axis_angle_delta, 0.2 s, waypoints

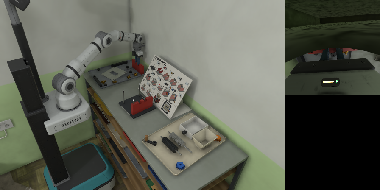R 749 215 85, 1 0 -100, -3 -100 0, 22. Base. Camera -183 -1237 1018, 45 66 -60, 83 -56 0

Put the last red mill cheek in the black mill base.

position: 0.0 0.0 0.6; gripper: 0.0
base: 0.0 0.0 0.0
